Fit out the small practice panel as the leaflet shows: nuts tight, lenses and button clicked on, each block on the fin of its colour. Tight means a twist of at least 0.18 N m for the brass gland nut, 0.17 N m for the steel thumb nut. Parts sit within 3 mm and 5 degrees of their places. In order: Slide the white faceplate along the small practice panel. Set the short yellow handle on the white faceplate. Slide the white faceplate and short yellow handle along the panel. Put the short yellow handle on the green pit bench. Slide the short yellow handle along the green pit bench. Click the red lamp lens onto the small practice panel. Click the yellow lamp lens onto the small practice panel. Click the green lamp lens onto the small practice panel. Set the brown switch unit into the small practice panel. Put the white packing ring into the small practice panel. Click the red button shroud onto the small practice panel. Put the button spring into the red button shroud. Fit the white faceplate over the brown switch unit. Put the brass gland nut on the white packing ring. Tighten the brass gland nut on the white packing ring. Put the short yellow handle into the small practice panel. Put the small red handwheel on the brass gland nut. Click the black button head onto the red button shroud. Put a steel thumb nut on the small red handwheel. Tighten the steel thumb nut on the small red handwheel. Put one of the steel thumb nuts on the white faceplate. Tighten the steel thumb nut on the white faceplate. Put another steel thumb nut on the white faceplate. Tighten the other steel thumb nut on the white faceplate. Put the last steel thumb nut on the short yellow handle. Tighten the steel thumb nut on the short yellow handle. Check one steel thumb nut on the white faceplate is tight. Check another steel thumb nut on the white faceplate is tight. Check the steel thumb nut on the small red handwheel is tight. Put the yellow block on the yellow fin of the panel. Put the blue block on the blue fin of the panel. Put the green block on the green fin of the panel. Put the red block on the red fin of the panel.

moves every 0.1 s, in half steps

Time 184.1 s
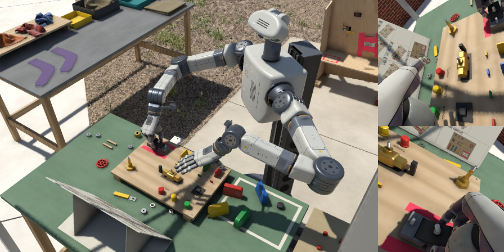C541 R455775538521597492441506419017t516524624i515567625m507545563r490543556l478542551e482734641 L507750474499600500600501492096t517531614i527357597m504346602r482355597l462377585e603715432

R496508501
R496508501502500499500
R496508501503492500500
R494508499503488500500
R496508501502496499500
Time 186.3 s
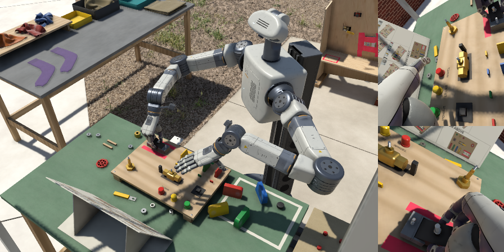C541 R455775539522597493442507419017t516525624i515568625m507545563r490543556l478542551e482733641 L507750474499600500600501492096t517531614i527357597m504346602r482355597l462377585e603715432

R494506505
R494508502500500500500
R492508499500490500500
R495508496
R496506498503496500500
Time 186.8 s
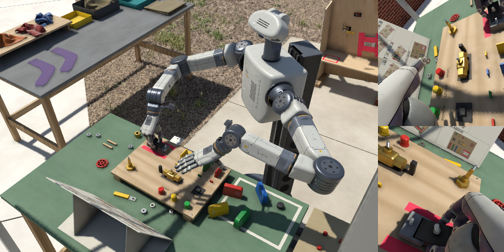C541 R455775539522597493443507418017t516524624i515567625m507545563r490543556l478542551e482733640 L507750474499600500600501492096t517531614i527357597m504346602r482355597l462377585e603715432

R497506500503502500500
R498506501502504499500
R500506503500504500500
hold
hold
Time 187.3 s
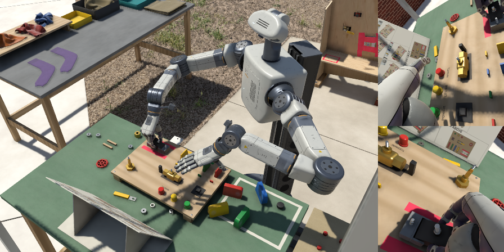C541 R455775539522597492442507419017t516524624i515567625m507545563r490543556l478542551e482733641 L507750474499600500600501492096t517531614i527357597m504346602r482355597l462377585e603715432

R498498501
R498492501
R498492501
hold
R500496500
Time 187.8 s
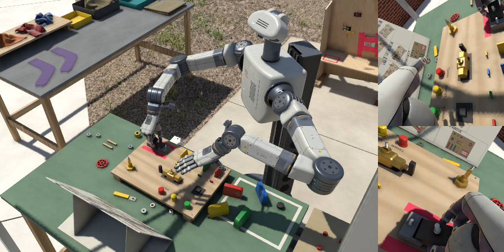C541 R455774539522597493442507419017t515525624i515568625m507545563r490543556l478542551e482733641 L507751474500600500600500492096t517531614i527357597m504346602r482355597l462377585e603715432

hold
hold
R497500500498502497500
R497502500494502495500
R498506501494502495500
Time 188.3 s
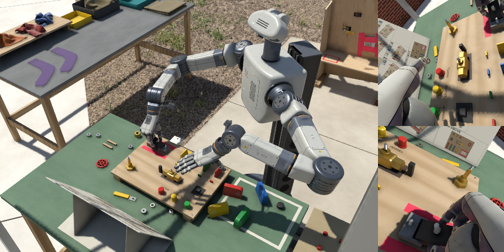C541 R455774539524597491441507420017t515525624i515568625m507545563r490543556l478542551e482733641 L507750474499600500600501492096t517531614i527357597m504346602r482355597l462377585e603715432

R500510500
R499512498
R499512498
R499512498
hold
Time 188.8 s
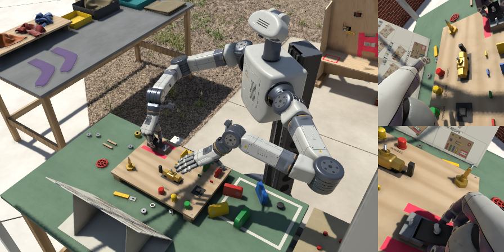C541 R455775539524596489441506420017t515525624i515568625m507545563r490543556l478542551e483734642 L507750474499600500600501492096t517531614i527357597m504346602r482355597l462377585e603715432

hold
R499506498500494500500
R499502496501492502500
R500502497501498502500
R502502496500506500500
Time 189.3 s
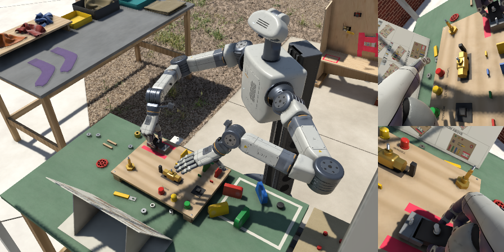C541 R455775539524597490443505418017t515524624i515567625m507545563r490543556l478542551e483734641 L507751474499600500600500492096t517531614i527357597m504346602r482355597l462377585e603715432

R502504499500510500500
R503504500500510500500
R501502502500500500500
R500502500500490500500e497492500
R498502501502490499500
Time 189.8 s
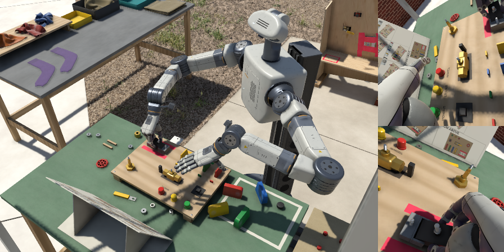C541 R455775539523597489441505419017t515525624i515568625m507545563r490543556l478542551e483734642 L507751474499600500600501492096t517531614i527357597m504346602r482355597l462377585e603715432

R497502502
R497502502500504500500
R497502502500512500500
R497502500
R499504498502500499500
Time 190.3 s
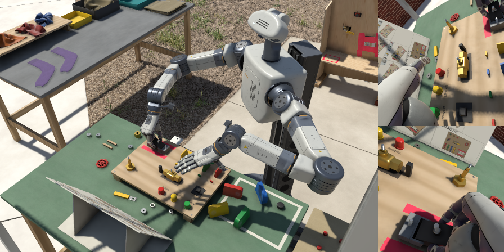C541 R455775539523597488439505421017t515525624i515568625m507545563r490543556l478542551e483733642 L507750474499600500600501492096t517531614i527357597m504346602r482355597l462377585e603715432

R498504497500490500500
R498502497500488500500
R499502498500496500500
R502502499500504500500
hold
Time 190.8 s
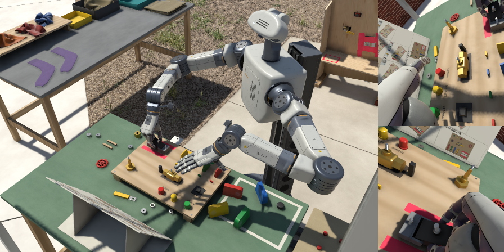C541 R455775539523597489442505419017t515525624i515568625m507545563r490543556l478542551e482734642 L507751474499600500600501492096t517531614i527357597m504346602r482355597l462377585e603715432

hold
hold
R498502497501496502500
R496502495
R498502494501502502500
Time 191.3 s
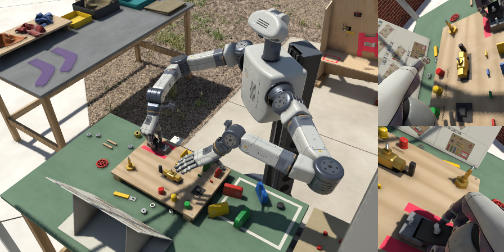C541 R454775539523597490442505419017t515524624i515568625m507545563r490543556l478542551e482733642 L507750474499600500600501492096t517531614i527357597m504346602r482355597l462377585e603715432

R501502494500510500500
R503502498
R504502499500500500500
R503500500500490500500
R500500503500488500500
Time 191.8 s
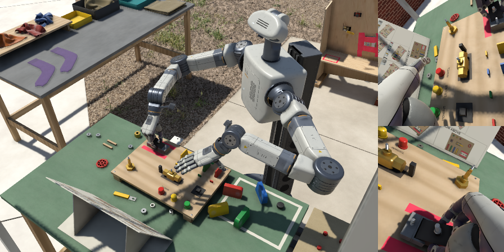C541 R455775539523597490442505419017t515525624i515568625m507545563r490543556l478542551e482734642 L507751474499600500600500492096t517531614i527357597m504346602r482355597l462377585e603715432

R498500504500496500500
R495500504500506500500
R495502504500510500500
R496502501500510500500
R496502498500500500500
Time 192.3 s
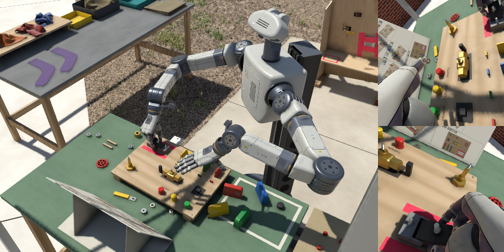C541 R454775539522597489439505421017t515525624i515568625m507545563r490543556l478542551e483734643 L507750474499600500600501492096t517531614i527357597m504346602r482355597l462377585e603715432

R496502495500490500500
R496502495500488500500
R498502494
R500502497500502500500
R503502500500506500500
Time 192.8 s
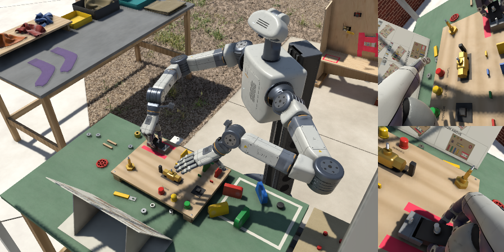C541 R454775539522597490442504419017t515525624i515568625m507545563r490543556l478542551e483734642 L507750474499600500600501492096t517531614i527357597m504346602r482355597l462377585e603715432

hold
hold
hold
R500494500
R500486500e496486501
hold
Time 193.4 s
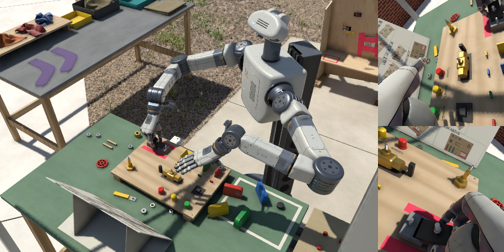C541 R455774539522597489441505419017t515525624i515569625m507545563r490543556l478542551e482733642 L507751474500600500600500492096t517531614i527357597m504346602r482355597l462377585e603715432

R500492500
hold
hold
hold
R500504497498500501500
R500508497496500501500
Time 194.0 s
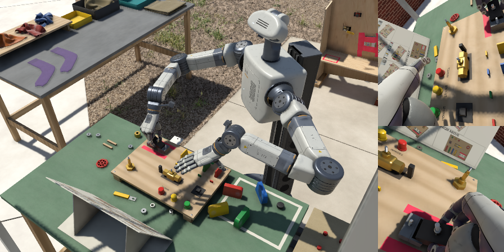C541 R455773539522597489441504419017t515525624i515568625m507545563r490543556l478542551e482732643 L507751474499600500600500492096t517531614i527357597m504346602r482355597l462377585e603715432

R502512499496500501500
R502510499496500501500
hold
R500504497
R499502498
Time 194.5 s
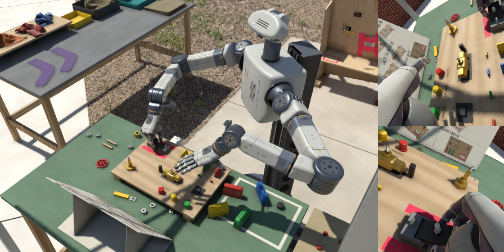C541 R455775539522597486441502419017t515525624i515568625m507545563r490543556l478542551e483734644 L507751474499600500600501492096t517531614i527357597m504346602r482355597l462377585e603715432

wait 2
Rt500511497i501491498
Rt500501500i500500501
Rt500498500i500502500
R499500498t500496500i500504500
Rt500493500i500508500m500499503r500499502l500499501
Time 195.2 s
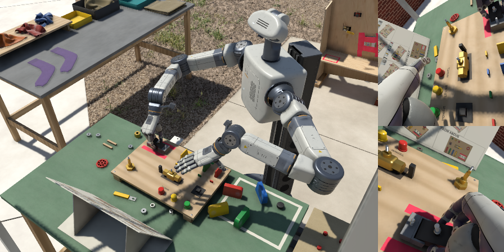C541 R455775539522597486441502419021t515522624i515571625m507545563r490543556l478542551e483734644 L507751474499600500600500492096t517531614i527357597m504346602r482355597l462377585e603715432

Rt500493500i500506500m500498506r500497503l501498505
Rt500496500m500498507r500498506l500499503
Rm500500506r500499504l501498505
Rt500501500m500500505l500500503
Rr500500502
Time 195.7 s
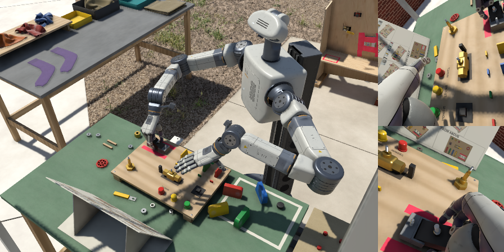C541 R455775538522597486441502419029t515516624i515577625m507544572r490540561l478540556e483734643 L507751474499600500600500492096t517531614i527357597m504346602r482355597l462377585e603715432

R502500499503500508500r500500502l500500502
R503500498511498517500r500500502
R506498498517498525500m500500501r500500502
R506498498519498528500r500500502l501500501
R506498498520498530500r500500502
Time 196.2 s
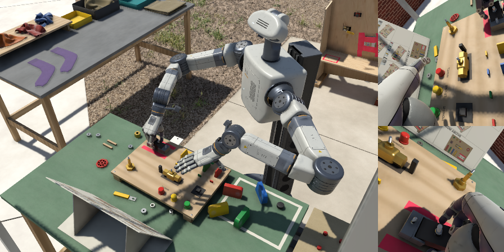C541 R455775539507600496442501419028t515517624i515577625m507543574r490540564l478540559e482732641 L507751474500600500600500492096t517531614i527357597m504346602r482355597l462377585e603715432

R505498496519498528500l501499501
R505498496519498528500
R505500496519498528500
R503500498515498524500
R502500499508498514500
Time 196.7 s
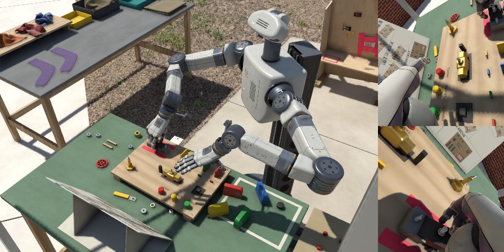C541 R455775538484598511443500418028t515517624i515577625m507543574r490540566l479539560e480729636 L507751474500600500600500492096t517531614i527357597m504346602r482355597l462377585e603715432

R500500500
hold
hold
R503502500499500496500
R503502500498500494500
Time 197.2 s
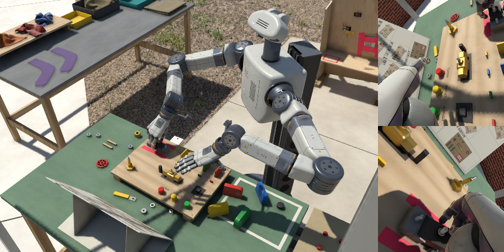C541 R455775538482598512444500417028t515517624i515577625m507543574r490540566l479539560e480729636 L507751474499600500600500492096t517531614i527357597m504346602r482355597l462377585e603715432

hold
R501500502
hold
hold
hold
Rt500505500i500495500
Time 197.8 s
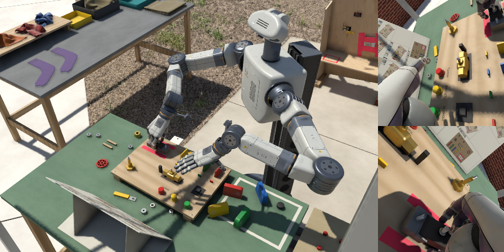C541 R456775539484598512444500417028t515517624i515576625m507543574r490540566l479539560e480729636 L507751474500600500600500492096t517531614i527357597m504346602r482355597l462377585e603715432

hold
Rt500505500i500495500
Rt500504500i500495500
Rt500504500i500494500
Rt500504500i500494500
Rt501506499i501493499
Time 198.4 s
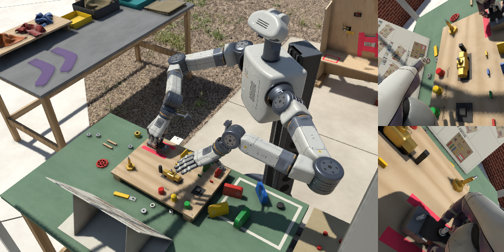C541 R456775539484598511444500417017t515524625i515569626m507543574r490540566l479539560e480729636 L507751474499600500600500492096t517531614i527357597m504346602r482355597l462377585e603715432

Rt502521494i503479493m500500497r500501498l500500498
Rt504534487i506466485r500500497
Rt504538484i507463482m500500497r500500497l501500497
Rt504539483i507462482m500500497r500500497
Rt504538484m500500497r500500497l501501497
R500498500499500498500m500500497r500500497
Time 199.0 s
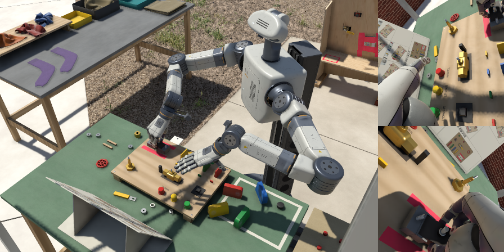C541 R456775539484598511444500417015t515526624i515568625m507543569r490540561l479540555e480729636 L507751474500600500600500492096t517531614i527357597m504346602r482355597l462377585e603715432

R499492498495500494500m500500497r500500497l500500498
R499490498492500489500m500500497r500501497l500500498
R498488501488500484500
R500490503487500482500m500500497r500501498l500501498
R497492502485500481500
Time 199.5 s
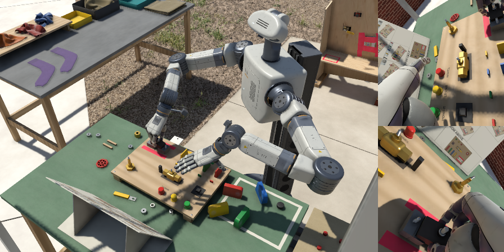C541 R456773538495600503444500417015t515526624i515568625m507543565r490541557l479540552e481729639 L507751474499600500600501492096t517531614i527357597m504346602r482355597l462377585e603715432

R497494502489500483500
R497498502493500488500m500501499r499501499l500501499e501496512
R500498500495500494500
hold
hold
hold
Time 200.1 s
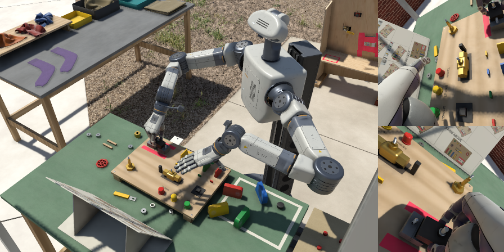C541 R456772538503600498444500417015t515526624i515568625m507544563r490542556l478541551e481729641 L507751474500600500600500492096t517531614i527357597m504346602r482355597l462377585e603715432

R502502499499502496500
R502504499498502494500
R502504499497502492500
R498504501494500492500
R497506502493500490500
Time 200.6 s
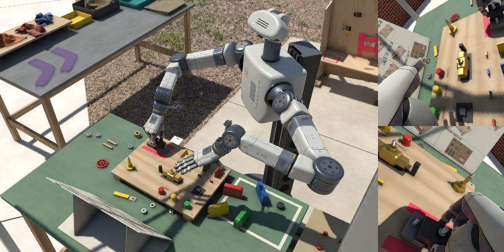C541 R456773538508600495443501418015t515526624i515568625m507544563r490542556l478541551e481730642 L507751474500600500600500492096t517531614i527357597m504346602r482355597l462377585e603714432

R497506502493500490500
R497506502494500492500
R498508501494500492500
R498512501497500492500
R498514501496500495500
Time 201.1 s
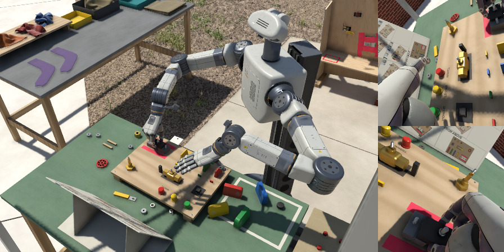C541 R456775538515598490443501418015t515526624i515568625m507544563r490542556l478541551e482733643 L507751474499600500600500492096t517531614i527357597m504346602r482355597l462377585e603715432

R498514501498500497500
R498512501
R500510500
R500508500
R500506500
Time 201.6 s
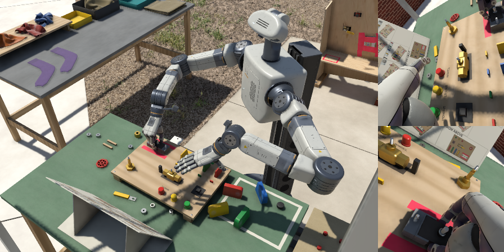C541 R456778539516598489443500418015t515526624i515568625m507544563r490542556l478541551e483734643 L507750474499600500600501492096t517531614i527357597m504346602r482355597l462377585e603714432

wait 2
Li500501502m500502501
Lt499496502i496509510m499523517r501509509l500501502
Lt499489506i492522519m499570522r503548524l503518514
Lt498484508i490532522m501599489r506591505l512561515
Lt499485506i493528516m503579458r507589464l516579485
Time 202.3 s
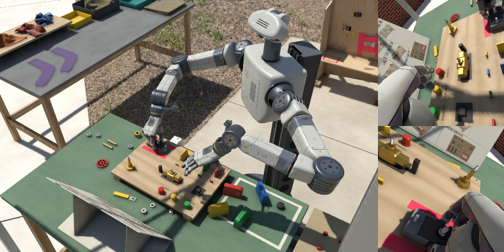C541 R456778539516598489443500418015t515526624i515568625m507544563r490542556l478541551e483734643 L507751474500600500600500492096t516521620i519378616m504419622r485408620l467402602e603715432

Lm502537452r505552446l512559460
Lm501508475l505523462
Lt501499501
Lr500500498
Lr500500499l500500498
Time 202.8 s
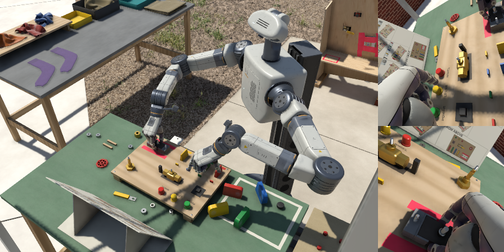C541 R456778539516598489443500418015t515526624i515568625m507544563r490542556l478541551e483734643 L507751474499600500600501492072t516512623i516394623m506456575r490460567l479461561e603714432

Lt499500500
Rt504535486i506466485m500501500r500501499 Lt499498500i500504501
Rt502517496i502483496r500501500 L490506497500502500500t499488501i500518498
Rt500499500i500501500m500499500r500499500 L475514494500506500500t499487501i499518497
R498492504t500497500i501502500m500499500r500499500 L452526489500514500500t500487499i500515490
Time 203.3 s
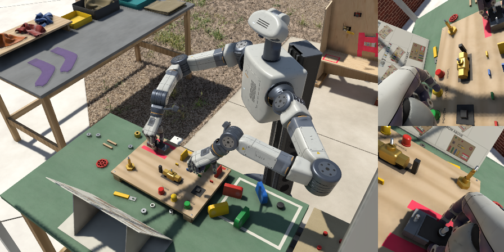C541 R456778539516598489443500418018t515524625i515570626m507544563r490542556l478541551e483734643 L504752473499600500599501489051t515500624i515413621m506456575r490460566l479461560e602717432

R498476507500502500500t500496500i501504500 L428538484500520500500t500489492i501513485
R490454530495508506500t500490500i500508500m500500504r500500503l500499502 L414546480500524500500t500487484i501511488
R484442562492514513500t500493500i500509500m500500506r500499504l501498505 L410548478500524500500t500490485i501510494
R475440589489518518500t500496500i499504500m500499507r500501505l500499504 L413546478500524500500t501489490i501507499
R469446599489520521500i500499500m499500506r500499505 L414546480498524501500t501493497i500501499
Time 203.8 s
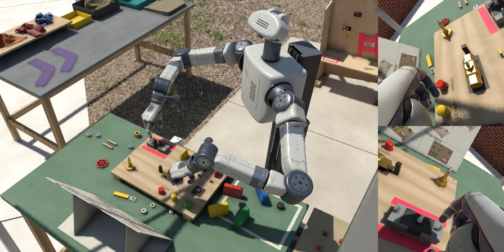C541 R452766551505598483435490424030t515516625i515579626m507543570r490541561l478540555e486731655 L483763468500600501595500469024t516482607i517429608m506456575r490460566l479461560e584733436

R464456605487522522500t500501500m499500505r500499505l500500502e545480602 L413548481498524501500t500493498i501507497m500500498r500500499l500500498
R464460608488524524500e553478603 L409552479498524501500t500497499i500501500m500500499r499500500l501500500
R466466611488524524500r500500502 L408554482500524500500
R468470610490524523500r500500501l500500502 L412556484498524501500t501499500m500500501r500500501l500500501
R471474607491524524500r500500501 L425558487498520501500t501497499i501504499r501500500l500500499
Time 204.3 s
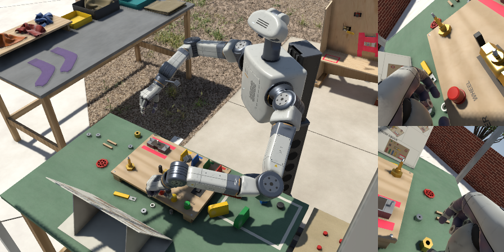C541 R442757578481595475426469441028t515517624i515577626m506544574r490540565l478540558e499726679 L461777464500600500587500450019t517477606i517430608m506456574r490460566l479461560e562742444

R471474607492524526500 L436560486498518501500t501500500i500501500l500500499
R472478602494522525500l501500501 L459552489498512501500t500499500i500499500l501500500
R469480599494520522500 L478538494l500500501
R474484578495516519500 L494524499
R482490552497512512500m500500501 L500510500r499500500
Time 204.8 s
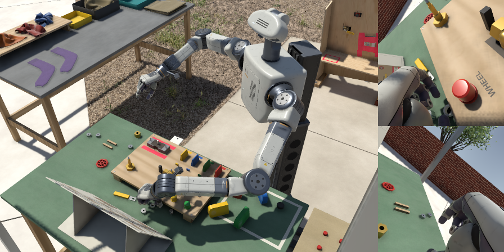C541 R435751601459588475425452456028t515517625i515577626m506544574r490540566l479540559e515722694 L453787462500600500583500444017t517475606i517430608m506456574r491460566l479461560e552745451

R491496524499506508500 L502502499500500500500
R494498509500504503500
hold
hold
L500500500
L500502500
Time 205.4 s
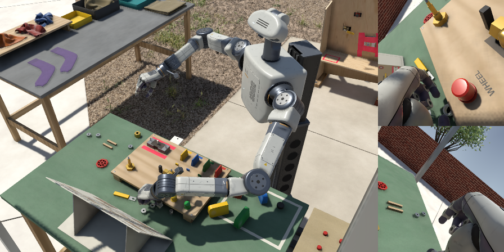C541 R434751603457587475424450458028t515517625i515577626m506543574r490540566l479540559e517721696 L453787462500600500583500444017t517475606i517430608m506456574r490460566l478461560e553745451

L499512498
L496520498
L497528500
L498526501
L500522500
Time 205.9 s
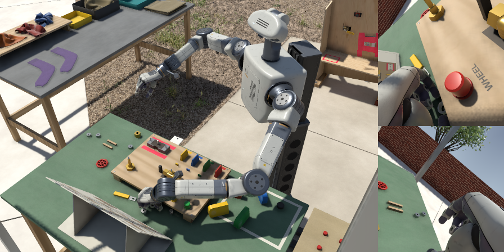C541 R434751603457587476424450458028t515517625i515577626m506543574r490540566l479540559e517721696 L453792462500600500583500444017t517475606i517430608m506456574r490460566l478461560e552747452

L500512500
L500506500
L500504500
hold
hold
Lt500498500i500502500
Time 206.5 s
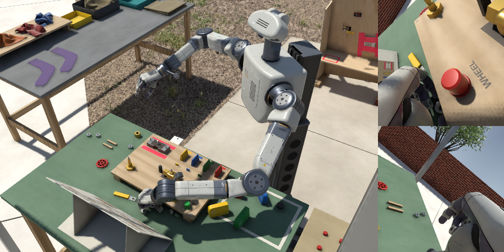C541 R434751603457587475424450458028t515517625i515577626m506543574r490540566l479540559e517721696 L453793462500600500583500444017t517475606i517430608m506456574r490460566l478461560e552747453

Lt500495500i500505500
hold
Li501505500
L500500500i501505500
Lt501499500i501505500
